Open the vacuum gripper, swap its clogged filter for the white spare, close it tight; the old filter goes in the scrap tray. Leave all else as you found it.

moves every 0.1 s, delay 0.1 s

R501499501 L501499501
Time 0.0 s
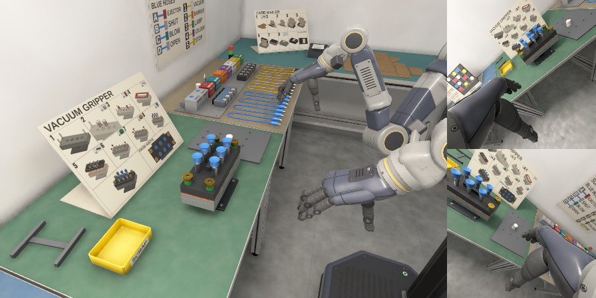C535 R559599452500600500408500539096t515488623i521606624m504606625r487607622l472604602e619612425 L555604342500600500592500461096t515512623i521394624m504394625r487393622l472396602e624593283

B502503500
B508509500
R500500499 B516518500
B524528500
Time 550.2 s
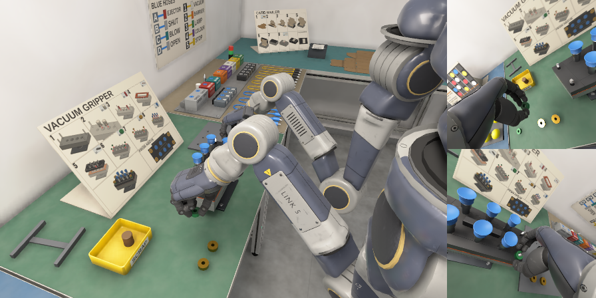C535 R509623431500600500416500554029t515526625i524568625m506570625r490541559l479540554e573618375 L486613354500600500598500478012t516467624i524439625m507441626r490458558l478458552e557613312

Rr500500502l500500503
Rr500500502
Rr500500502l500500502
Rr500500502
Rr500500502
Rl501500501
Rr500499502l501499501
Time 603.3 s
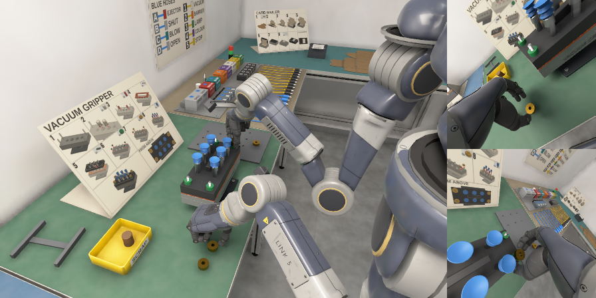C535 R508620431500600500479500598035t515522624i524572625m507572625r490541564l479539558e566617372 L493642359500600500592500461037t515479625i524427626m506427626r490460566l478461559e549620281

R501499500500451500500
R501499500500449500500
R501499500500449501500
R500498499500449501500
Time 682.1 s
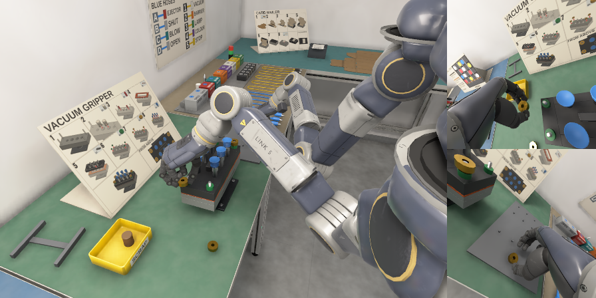C535 R531640471500600501404500529037t515521624i524573625m506572625r490541566l479539559e558612395 L476613380500600499600500508018t515470624i524438625m506437625r490458556l478458551e553600333

L500499513501497500500
hold
hold
hold
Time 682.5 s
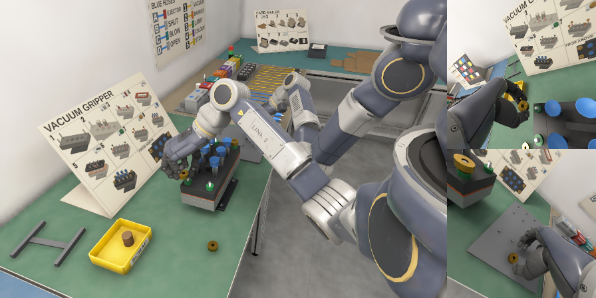C535 R531640472500600501404500529037t515521624i524573625m506572625r490541566l479539559e558612395 L475613386500600500599500512018t515470624i524438625m506437625r490458556l478458551e551596337

hold
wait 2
L502500503
L504501507
L504502509
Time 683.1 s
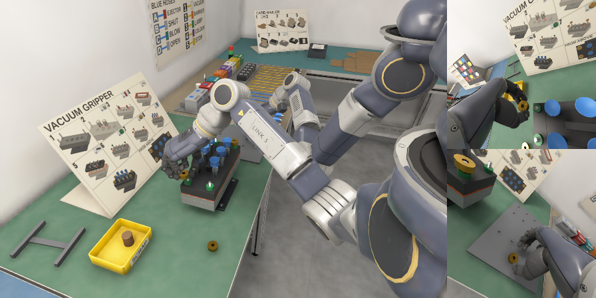C535 R531640471500600501404500529037t515521624i524573625m506572625r490541566l479539559e558612395 L476614386500600500599500512018t515470624i524438625m506437625r490458556l478458551e552596337

L504502508
L503502505
L502502502
L501503500
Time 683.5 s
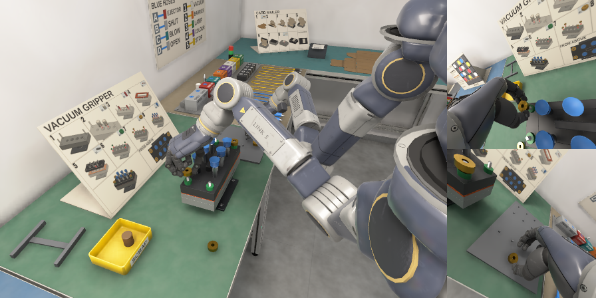C535 R531640472500600501404500529037t515521624i524573625m506572625r490541566l479539559e558612395 L477615390500600500599500512018t515470624i524438625m506437625r490458556l478458551e552595338

L501503500
hold
hold
hold
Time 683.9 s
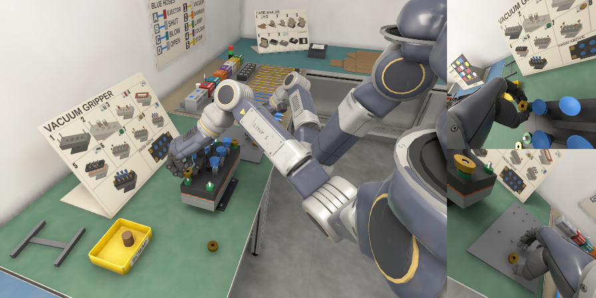C535 R531640471500600501404500529037t515521624i524573625m506572625r490541566l479539559e558612395 L477616391500600500599500512018t515470624i524438625m506437625r490458556l478458551e552595338

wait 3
L501500498
L500501498
L500502498
L500502498
L501502499
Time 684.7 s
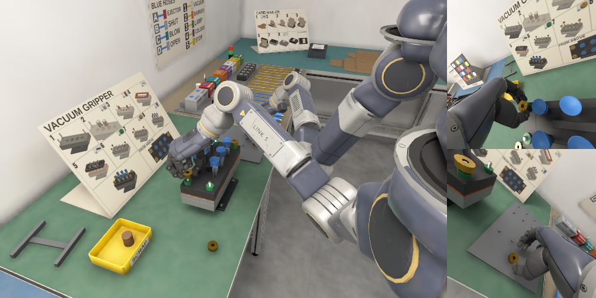C535 R531640471500600501404500529037t515521624i524573625m506572625r490541566l479539559e558612395 L477617390500600500599500512018t515470624i524438625m506437625r490458556l478458551e552596338

L501502499
hold
hold
hold
L501499499500507500500e503501498
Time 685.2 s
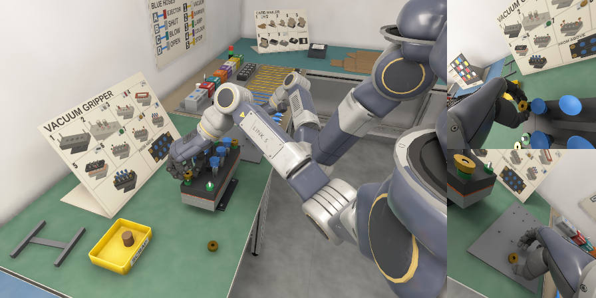C535 R531640471500600501404500529037t515521624i524573625m506572625r490541566l479539559e558612395 L477618390500600500599500512018t515470624i524438625m506437625r490458556l478458551e552596337

L501499499500515500500
L501500498500518500500
L501500498500518501500
L501500498500517501500
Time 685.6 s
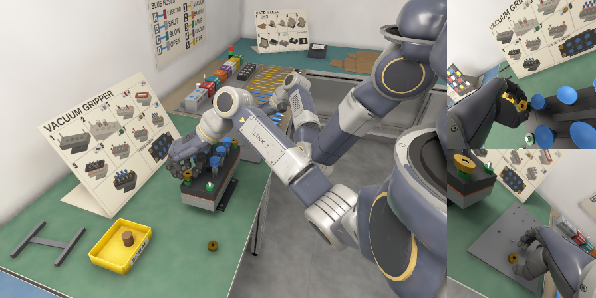C535 R531640471500600501404500529037t515521624i524573625m506572625r490541566l479539559e558612395 L477618390500600500600500494018t515470624i524438625m506436625r490458556l478458551e552598335

L501500499500517500500
L500500498500517499500
L500499498501517500500
L501500498501517500500
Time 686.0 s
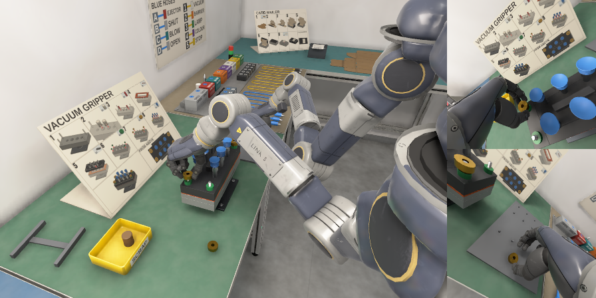C535 R531640471500600500404500529037t515521624i524573625m506572625r490541566l479539559e558612395 L478618390500600499595500467018t515470624i524438625m506436625r490458556l478458551e552602331

L501500498500518500500
L500500498500518500500e497502499
L501500498500517500500
L501499499500517500500
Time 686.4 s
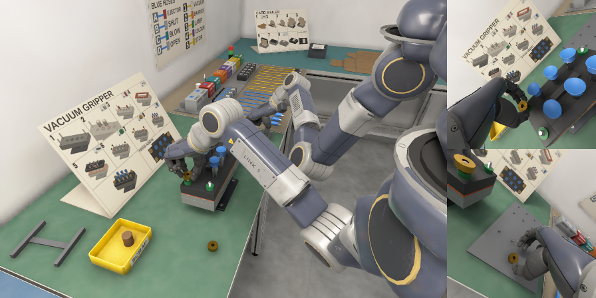C535 R531640471500600500404500529037t515521624i524573625m506572625r490541566l479539559e558612395 L478618390500600500582500443018t515470624i524438625m506436625r490458556l478458551e550604329

L500499498500517500500t500482494r500499500
L500500498501517500500
L501500498500518500500
L501500498500518500500
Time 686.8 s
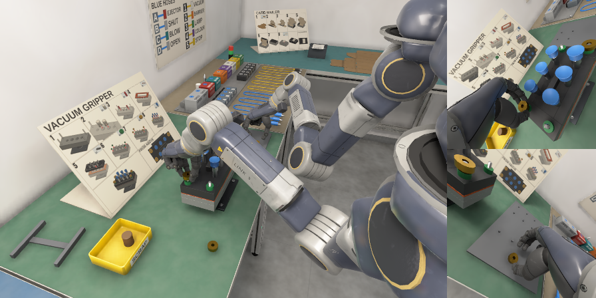C535 R531640471500600501404500529037t515521624i524573625m506572625r490541566l479539559e558612395 L478618390499600500564501423018t515470624i524438625m506436625r490458556l478458551e547605329

L500499498500516500500
L500499498500510500500
hold
hold
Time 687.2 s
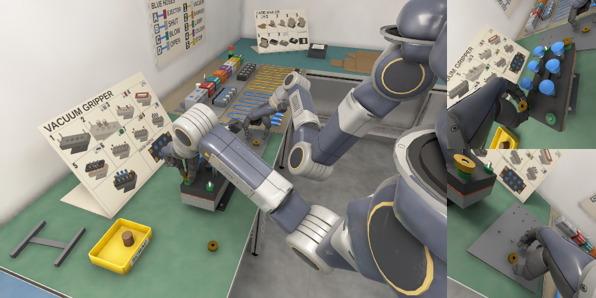C535 R531640472500600501404500529037t515521624i524573625m506572625r490541566l479539559e558612395 L478619390499600500545500411018t515470624i524438625m506436625r490457556l478458551e543604329

hold
L500500498
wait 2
Lt501486496i499507498m500508497
Lt500495499i500502499m500503499
Lt500501500i500499500m500499500
Lt500502500i500498500m500498500
Lt500503500i500497500m500497500
Lt500504500i500496500m500496500
